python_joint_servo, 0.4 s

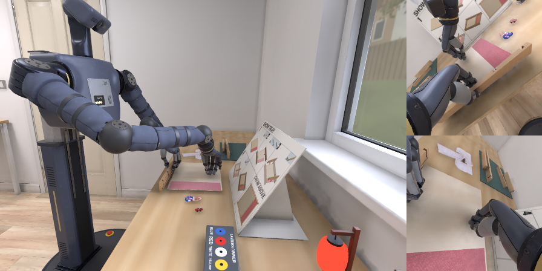R joints 62 7 -78 65 80 -52 -31, 553 102 34, 0 0 -100, 17 99 0, 0, tips 15 46 122, 21 52 126, 6 49 125, -12 51 122, -28 87 110. L joints 18 32 -61 132 -5 -94 67, 382 88 39, 6 -1 -100, -100 -3 -5, 6, tips 14 -36 124, 20 -57 126, 4 -56 125, -13 -54 122, -28 -52 109. Torso joints 676. Base. Camera 727 -731 408, -23 94 -24, 97 24 2
right.servo_j([1.078, 0.131, -1.357, 1.136, 1.391, -0.914, -0.546])
right.gripper.move(0.000)
right.move_thumb(0.015, 0.046, 0.122)
right.move_index(0.021, 0.052, 0.126)
right.move_middle(0.006, 0.049, 0.125)
right.move_ring(-0.012, 0.051, 0.122)
right.move_little(-0.028, 0.087, 0.110)
left.servo_j([0.318, 0.558, -1.068, 2.301, -0.094, -1.648, 1.167])
left.gripper.move(0.006)
left.move_thumb(0.014, -0.036, 0.124)
left.move_index(0.020, -0.057, 0.126)
left.move_middle(0.004, -0.056, 0.125)
left.move_ring(-0.013, -0.054, 0.122)
left.move_little(-0.028, -0.052, 0.109)
torso.move(0.676)
base.move(0.000, 0.000, 0.000)

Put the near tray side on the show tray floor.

right.servo_j([1.067, 0.125, -1.357, 1.121, 1.389, -0.904, -0.560])
right.move_thumb(0.020, 0.074, 0.106)
right.move_index(0.019, 0.031, 0.116)
right.move_middle(0.005, 0.041, 0.120)
right.move_ring(-0.012, 0.052, 0.122)
right.move_little(-0.028, 0.088, 0.110)
left.servo_j([0.300, 0.559, -1.063, 2.267, -0.099, -1.607, 1.187])
left.gripper.move(0.000)
left.move_thumb(0.018, -0.069, 0.107)
left.move_index(0.020, -0.035, 0.116)
left.move_middle(0.004, -0.048, 0.122)
left.move_ring(-0.013, -0.051, 0.121)
left.move_little(-0.027, -0.051, 0.109)
